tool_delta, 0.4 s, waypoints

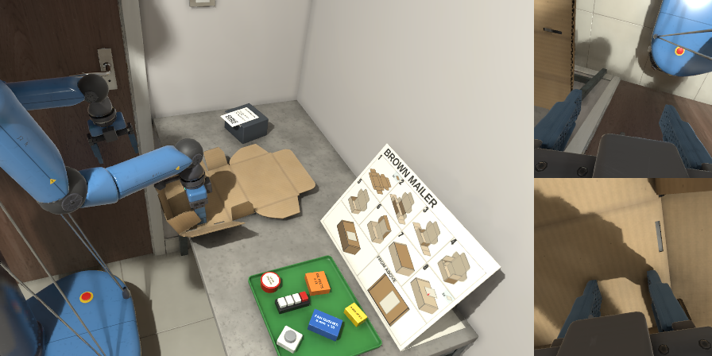R -118 910 856, 9 100 4, 37 0 -93, 56. L -371 827 997, 13 99 6, -91 14 -40, 94. Base. Camera 1726, 6 66 75, 100 -9 0

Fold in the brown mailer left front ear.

R499501511500500500500 L500498514 B500500500
